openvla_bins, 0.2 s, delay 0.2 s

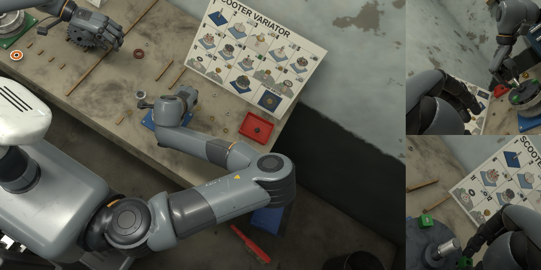R -61 -91 1126, 4 36 93, 38 -87 32, 3, tips 17 31 123, 24 57 125, 6 45 63, -14 43 56. L -289 -278 1072, 37 48 80, -89 -5 44, 31, tips 17 -23 123, 26 -70 124, 6 -71 125, -15 -71 121. Base. Camera 1106, 17 -38 -91

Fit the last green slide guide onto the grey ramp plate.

128 128 129 128 128 128 0 128 128 128 128 128 128 128 128 128 128 128 128 128 128 128 128 128 128 82 128 128 128 128 128 128 128 128 128 128 128 128 128 128 128
